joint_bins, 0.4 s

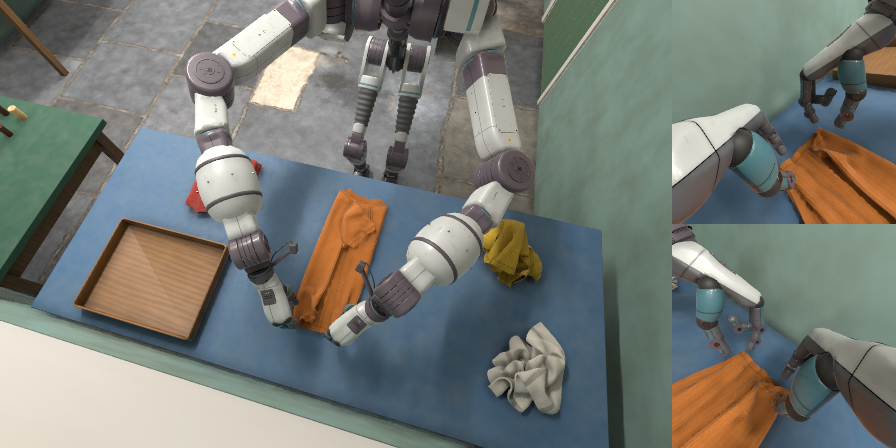R joints 127 28 -111 66 105 -34 18, 977 -77 77, -8 24 -97, 94 34 1, 16, tips 21 32 153, 23 84 154, 9 54 93. L joints 106 25 -70 62 79 -55 10, 979 50 74, -10 -23 -97, -90 43 -2, 17, tips 21 -32 153, 23 -84 155, 9 -54 93. Torso joints 352. Base. Camera 1092 94 1053, -38 -12 -92, -26 96 -2

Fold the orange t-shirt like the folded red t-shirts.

107 122 160 102 155 103 50 36 128 128 128 128 128 128 128 128 128 126 118 138 102 153 117 72 36 128 128 128 128 128 128 128 128 128 128 128 128 128
